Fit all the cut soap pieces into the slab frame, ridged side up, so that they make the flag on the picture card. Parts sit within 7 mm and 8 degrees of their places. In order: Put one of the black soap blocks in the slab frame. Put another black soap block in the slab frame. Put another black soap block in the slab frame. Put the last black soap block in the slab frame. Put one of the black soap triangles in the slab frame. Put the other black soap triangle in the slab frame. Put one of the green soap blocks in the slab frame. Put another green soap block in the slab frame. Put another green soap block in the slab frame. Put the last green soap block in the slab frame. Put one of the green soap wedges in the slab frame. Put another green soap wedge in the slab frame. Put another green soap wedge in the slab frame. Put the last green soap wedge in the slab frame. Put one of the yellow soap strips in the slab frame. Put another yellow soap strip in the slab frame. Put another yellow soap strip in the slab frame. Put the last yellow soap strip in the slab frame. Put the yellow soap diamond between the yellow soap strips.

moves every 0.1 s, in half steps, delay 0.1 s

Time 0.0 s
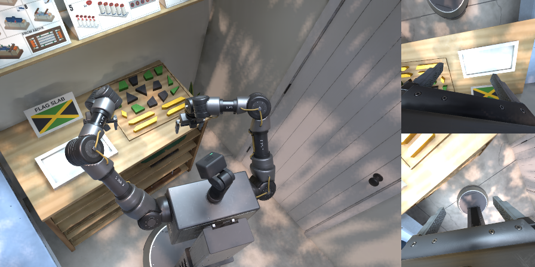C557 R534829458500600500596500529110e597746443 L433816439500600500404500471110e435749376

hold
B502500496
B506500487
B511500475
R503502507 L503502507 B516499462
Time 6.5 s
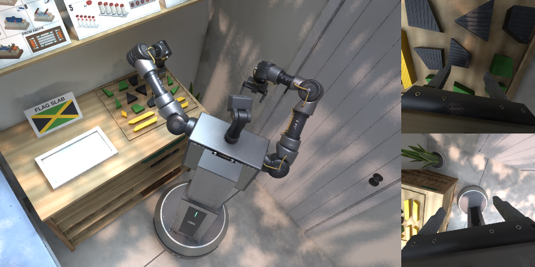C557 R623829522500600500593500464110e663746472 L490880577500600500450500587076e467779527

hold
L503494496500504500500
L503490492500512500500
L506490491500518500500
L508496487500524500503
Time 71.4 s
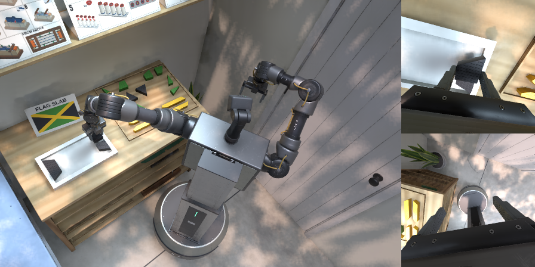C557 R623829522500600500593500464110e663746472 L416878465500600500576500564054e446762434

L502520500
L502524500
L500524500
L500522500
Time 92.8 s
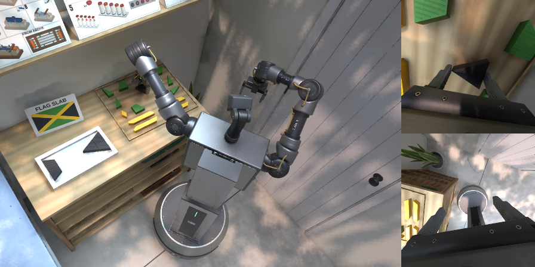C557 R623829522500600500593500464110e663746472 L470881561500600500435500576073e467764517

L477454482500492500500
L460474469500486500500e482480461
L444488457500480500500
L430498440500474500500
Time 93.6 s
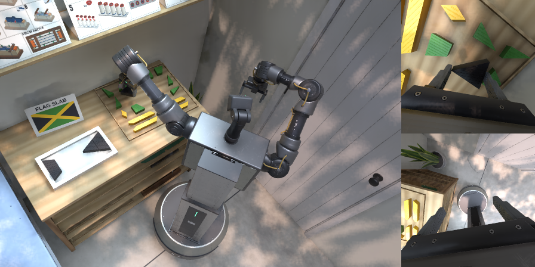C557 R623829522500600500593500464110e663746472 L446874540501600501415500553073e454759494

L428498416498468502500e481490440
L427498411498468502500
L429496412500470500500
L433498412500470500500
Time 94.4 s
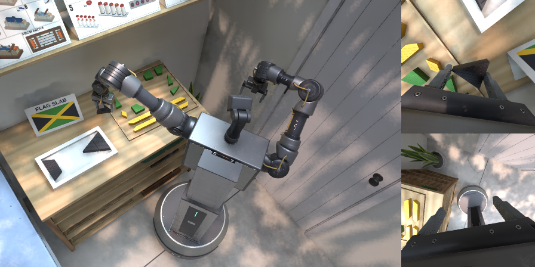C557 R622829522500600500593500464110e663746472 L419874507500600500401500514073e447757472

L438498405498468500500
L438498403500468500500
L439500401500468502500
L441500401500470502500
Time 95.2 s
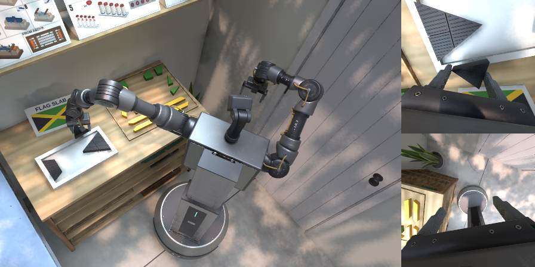C557 R623829522500600500593500464110e663746472 L395874468501600500404501471073e443762451

L462498397500470502500
L464500393500470502500
L468506396500470500500
L474510407498472500500
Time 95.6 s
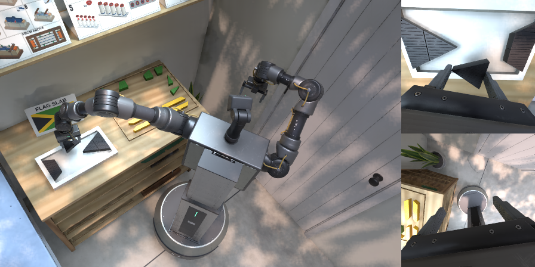C557 R623829522500600500593500464110e663746472 L386874446500600500413500450073e442766441

L480512420498478500500
L487510441500484502500
L492508458500488502500
L498502477
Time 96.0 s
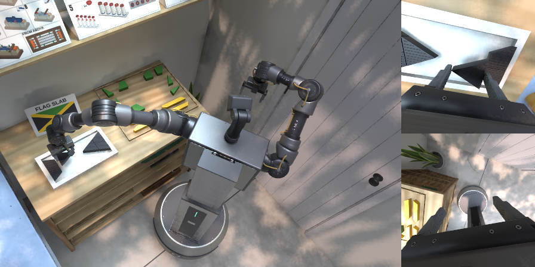C557 R622829522500600500593500464110e663746472 L382877431500600500422500437073e441772431

L500500490
hold
hold
hold
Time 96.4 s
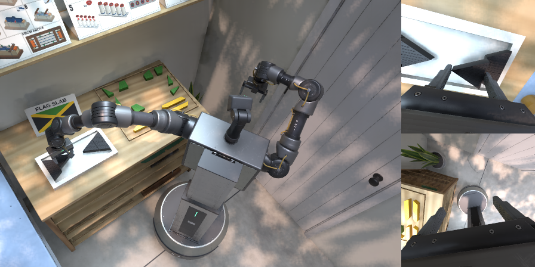C557 R623829522500600500593500464110e663746472 L382877429500600500422500437073e441772431

hold
L500502502500498500500
L500506502
L500512500500498500500
L502516498
L502518500
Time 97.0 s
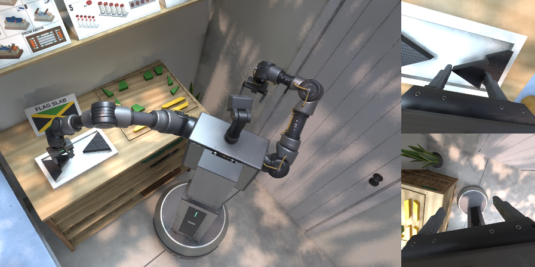C557 R623829522500600500593500464110e663746472 L382879430500600500423500436073e440773431

L502518500
L498516498
L498512498
L498506498
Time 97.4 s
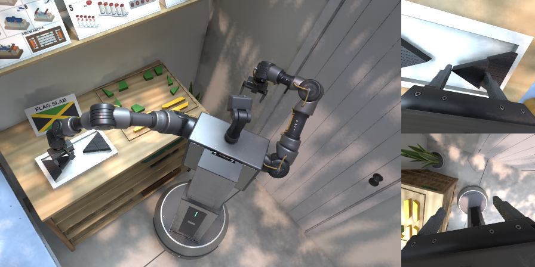C557 R623829522500600500593500464110e663746472 L382882430500600500423500436073e439776430

L498502498
L496498497
L496498497
hold
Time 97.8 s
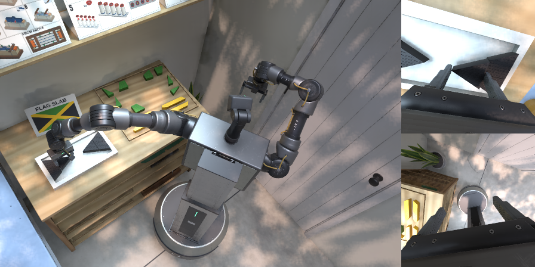C557 R623829522500600500593500464110e663746472 L382883429500600500423500436073e439777430

hold
hold
L502500498
L503500496500500500514
L502500498500500500508
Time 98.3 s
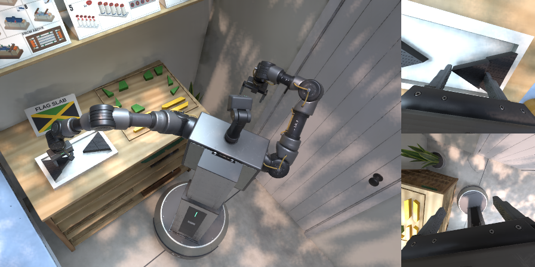C557 R623829522500600500593500464110e663746472 L382883429500600500423500436073e439777430

hold
hold
L500498500
L500490500
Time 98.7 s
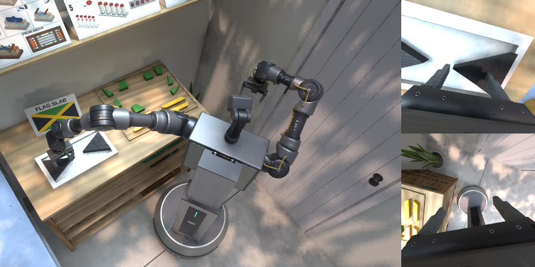C557 R623829522500600500593500464110e663746472 L382883429500600500423500436081e439777430

L500482500
L500472498
L500468500
L500478500
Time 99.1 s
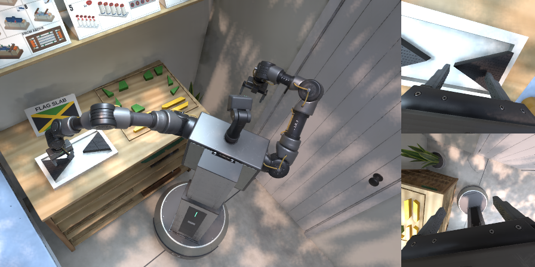C557 R623829522500600500593500464110e663746472 L382879429500600500423500436081e440775430

L500490500
hold
L500500500
hold
L503500507500502500500e498496510
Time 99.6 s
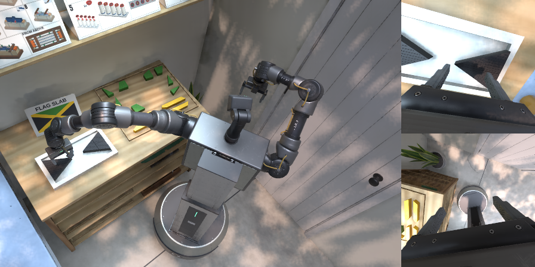C557 R622829522500600500593500464110e663746472 L382877429500600500423500436081e440773431

L505498521500504500500
L510498540500508500500
L515498557500514500500
L521500574500520500503
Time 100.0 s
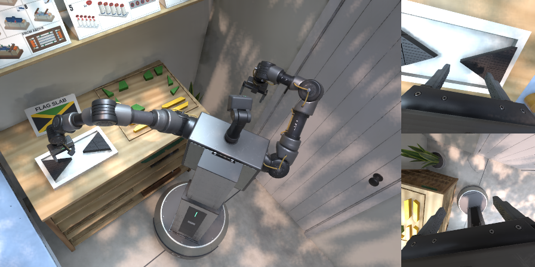C557 R623829522500600500593500464110e663746472 L383877434500600500421500439081e440771433

L528500590500522500500
L535500601500524500500
L539498601500526500496
L543498602500526500500e506476552
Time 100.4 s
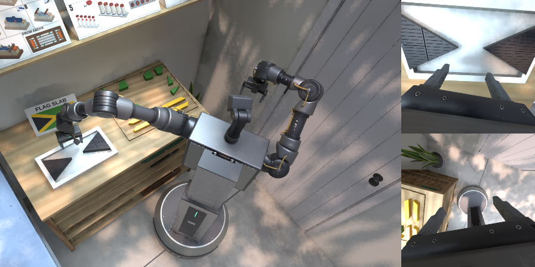C557 R623829522500600500593500464110e663746472 L389877453500600499412500452084e441767441

L545498598502526500500
L549500599502526498496
L550500595500526498500
L552500595500526500500
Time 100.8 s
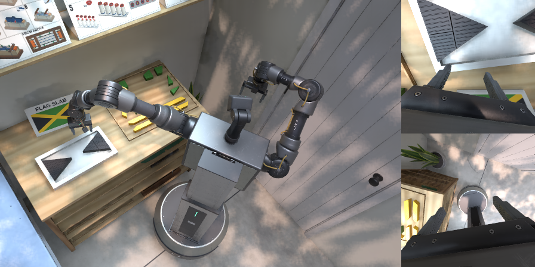C557 R623829522500600500593500464110e663746472 L399877473500600500405500470076e442763450

L552500595500526500500
L554500594500526500497
L558500594500526498500e508492554
L558500592502526498500
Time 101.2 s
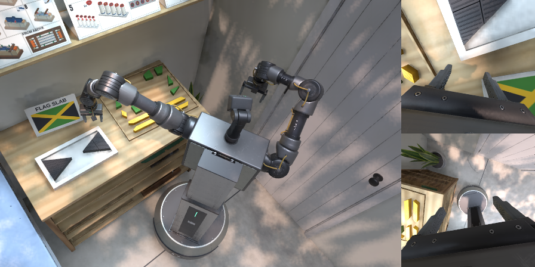C557 R623829522500600500593500464110e663746472 L411877494500600499400500490073e444760464

L558500594502526498500
L556500592500524500500
L556500594500526500500
L556500594500526500503
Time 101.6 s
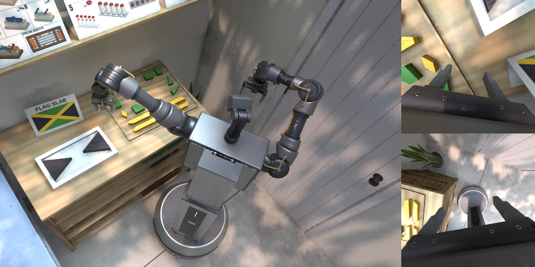C557 R623829522500600500593500464110e663746472 L423877513500600499400500508073e445761475

L556500594500526500500e510508562
L554500594502526500500
L554500596502526498496
L553498598500526498500
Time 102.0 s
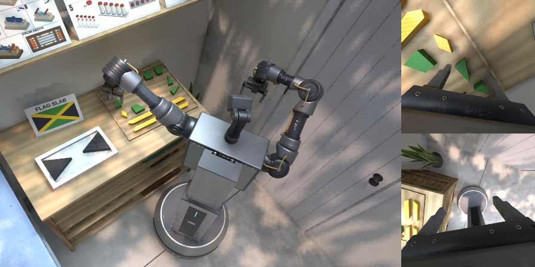C557 R623829522500600500593500464110e663746472 L434877533500600500404500526076e447763487

L553498598500526500500e523514574
L554500596500526500500
L554500594502526500500
L554498592502524500500e539512571
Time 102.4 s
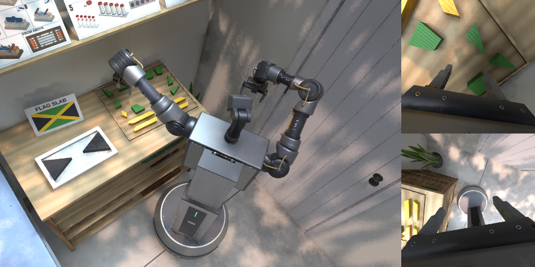C557 R623829522500600500593500464110e663746472 L444877550500600499409500542072e451766499

L556498592502526500500
L559498590500526500500
L561500591500526500500
L563500589502526500500
